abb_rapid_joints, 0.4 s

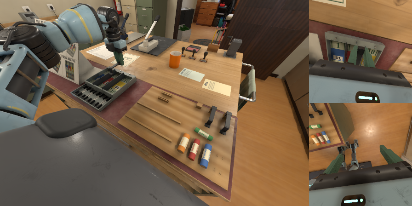R joints 25 127 36 126 137 -90 49, 322 -288 257, 0 0 -100, 0 -100 0, 110. L joints 133 56 -100 61 -84 95 5, 581 519 101, 0 0 -100, 0 -100 0, 19. Torso joints 381. Base. Head 32 49. Camera 190 41 401, 56 35 -75, 52 -85 0
T_ROB_R: MoveAbsJ [25.5,126.9,36.5,125.7,137.3,-89.8,49.2], vmax, fine, tool0;
T_ROB_R: g_MoveTo 110.0;
T_ROB_L: MoveAbsJ [132.8,56.2,-99.8,61.1,-84.3,95.2,4.6], vmax, fine, tool0;
T_ROB_L: g_MoveTo 19.1;
Set_torso [381.3];
Set_base [0.0,0.0,0.0];
Set_head [31.6,48.7];

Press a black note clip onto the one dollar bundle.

T_ROB_L: MoveAbsJ [131.4,53.9,-99.4,44.7,-85.7,95.5,-9.4], vmax, fine, tool0;
T_ROB_L: g_MoveTo 0.0;
Set_head [31.5,48.7];
